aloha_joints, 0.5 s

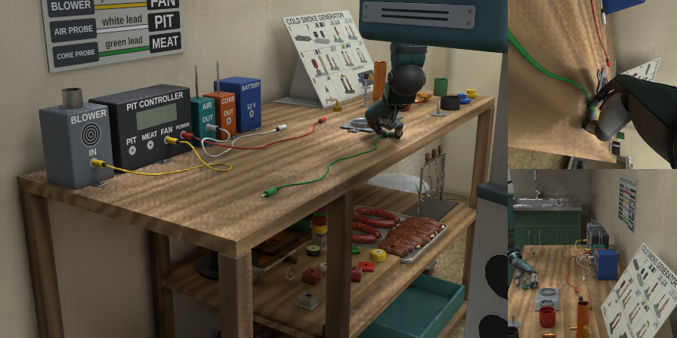R joints 32 77 103 -52 -49, 505 -301 800, 8 -58 -81, 100 8 4, 2, tips 18 34 105, 19 58 108, 6 44 70. Torso joints 803. Base. Camera -511 832 1192, 78 -55 -30, -58 -81 -2
[0.565, 1.342, 1.803, -0.906, -0.847, 0.02, 0.018, 0.034, 0.105, 0.019, 0.058, 0.108, 0.006, 0.044, 0.070, 0.803, 0.000, 0.000, 0.000]

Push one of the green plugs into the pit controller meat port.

[0.558, 1.288, 1.856, -0.901, -0.852, 0.00, 0.020, 0.050, 0.097, 0.022, 0.040, 0.096, 0.006, 0.044, 0.065, 0.803, 0.000, 0.000, 0.000]
